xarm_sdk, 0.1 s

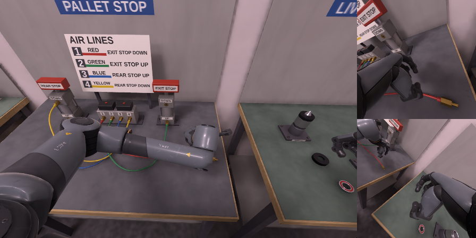R 432 -346 270, 0 1 -100, 90 44 1, 15, tips 17 24 108, 26 68 109, 6 44 75, -13 40 67. L 560 39 54, 10 -14 -99, -77 -64 1, 14, tips 17 -25 108, 26 -67 109, 6 -44 75, -13 -40 66. Base. Head 14 44. Camera 130 20 619, 70 17 -69, 24 -97 0
right.set_servo_cartesian([431.9, -345.6, 269.9, 179.7, -0.2, 116.1])
right.set_gripper_position(133)
right.move_thumb(17.3, 24.4, 107.7)
right.move_index(25.9, 68.4, 108.9)
right.move_middle(5.6, 43.6, 74.9)
right.move_ring(-13.1, 40.1, 66.8)
left.set_servo_cartesian([560.2, 38.9, 54.2, 179.3, -9.7, -49.9])
left.set_gripper_position(123)
left.move_thumb(17.0, -25.1, 108.2)
left.move_index(25.8, -67.4, 109.2)
left.move_middle(5.6, -43.5, 75.0)
left.move_ring(-13.1, -40.2, 66.4)
base.move(0.0, 0.0, 0.0)
head.move(13.9, 43.9)

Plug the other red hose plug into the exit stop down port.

right.set_gripper_position(134)
right.move_thumb(17.3, 24.2, 107.7)
right.move_index(25.8, 68.5, 108.9)
right.move_middle(5.6, 43.6, 75.0)
right.move_ring(-13.2, 40.1, 67.1)
left.set_servo_cartesian([550.5, 18.6, 45.0, 179.1, -10.2, -58.4])
left.move_thumb(17.0, -25.0, 108.2)
left.move_index(25.7, -67.5, 109.1)
left.move_middle(5.6, -43.5, 75.1)
left.move_ring(-13.3, -40.2, 66.5)
base.move(0.1, 0.0, 0.0)
head.move(13.8, 43.9)
